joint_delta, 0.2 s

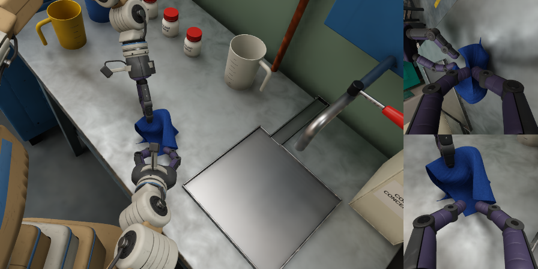R joints 63 -15 -65 66 -48 -13 141, 357 263 837, 0 85 -53, 100 0 0, 12, tips 0 -15 146, 0 14 147. L joints -29 79 42 123 -66 25 56, 319 339 861, 26 -65 -71, -27 66 -70, 0, tips 0 8 144, 0 -6 145. Torso joints 379. Camera 402 -98 1490, 7 54 -84, 99 5 12

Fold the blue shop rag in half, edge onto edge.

R514497457487536524517499t500500500i500500500 L501500501501500500502500t500472482i500539471
